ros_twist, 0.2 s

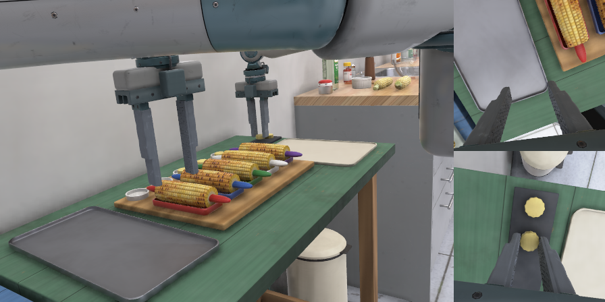R 697 -448 36, 0 0 -100, -100 0 0, 29. L 464 202 135, 0 0 -100, -26 -97 0, 57. Base. Camera 23 654 321, 57 -78 -25, -82 -57 -10

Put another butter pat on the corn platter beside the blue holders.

right_twist: {linear: {x: 0.005, y: 0.208, z: 0.069}, angular: {x: 0.00, y: 0.00, z: 0.00}}
right_gripper: {position: 0.027}
left_twist: {linear: {x: 0.000, y: 0.000, z: 0.000}, angular: {x: 0.00, y: 0.00, z: 0.00}}
left_gripper: {position: 0.057}
cmd_vel: {linear: {x: 0.000, y: 0.000}, angular: {z: 0.00}}
